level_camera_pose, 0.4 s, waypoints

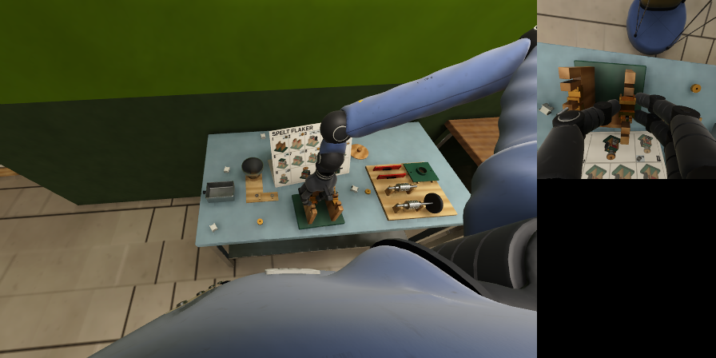R 185 731 377, 0 100 0, -99 0 -14, 20, tips 0 -21 177, 15 22 178, -15 22 178. Base. Camera 897, 0 84 54, 100 0 0
R546683344500600500401500486020t500500500i500500500m500500500 B500500500

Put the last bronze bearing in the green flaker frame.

R546684344500600500401500487006t500510496i500493498m500493498
